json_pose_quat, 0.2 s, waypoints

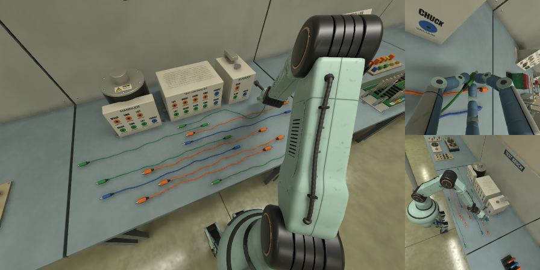R 527 -397 87, 59 -53 -61, -35 -85 40, 13, tips 0 -15 146, 11 6 145, -13 8 147. Base. Head -22 55. Camera 39 183 670, 53 -21 -82, -38 -93 0
{"arm": {"position": [0.527, -0.397, 0.087], "rotation": [0.261, 0.893, -0.092, 0.355], "gripper": 0.013, "thumb": [0.000, -0.015, 0.146], "index": [0.011, 0.006, 0.145], "middle": [-0.013, 0.008, 0.147]}, "base": [0.000, 0.000, 0.000], "head": [-0.385, 0.961]}

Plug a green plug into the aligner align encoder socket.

{"arm": {"position": [0.523, -0.372, 0.087], "rotation": [0.230, 0.898, -0.027, 0.375], "gripper": 0.000, "thumb": [0.000, -0.012, 0.145], "middle": [-0.011, 0.004, 0.145]}}
